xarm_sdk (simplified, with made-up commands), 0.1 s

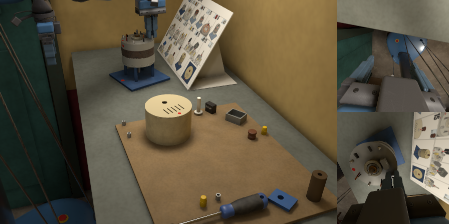R 510 192 1027, 0 0 -100, 99 12 0, 9. L 161 211 977, 0 0 -100, 0 -100 0, 94. Base. Camera 246 -959 1406, 23 83 -51, 96 -28 -1
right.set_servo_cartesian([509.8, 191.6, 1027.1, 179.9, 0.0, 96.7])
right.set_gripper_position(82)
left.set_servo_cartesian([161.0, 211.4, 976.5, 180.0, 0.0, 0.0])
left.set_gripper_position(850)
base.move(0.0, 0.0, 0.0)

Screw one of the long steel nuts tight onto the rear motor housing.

right.set_servo_cartesian([510.0, 191.7, 1027.8, 179.9, 0.0, 70.7])
right.set_gripper_position(1)
left.set_servo_cartesian([161.1, 211.3, 976.6, 180.0, 0.0, 0.0])
base.move(0.0, 0.1, 0.0)
